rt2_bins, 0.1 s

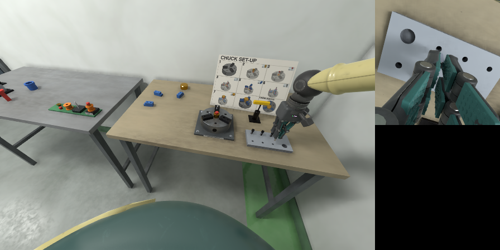R 685 54 81, 0 0 -100, -61 79 0, 7. Base. Head 44 44. Camera 110 56 522, 52 50 -69, 69 -72 0

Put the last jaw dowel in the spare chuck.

0 125 139 142 128 128 126 255 128 128 128 128 128
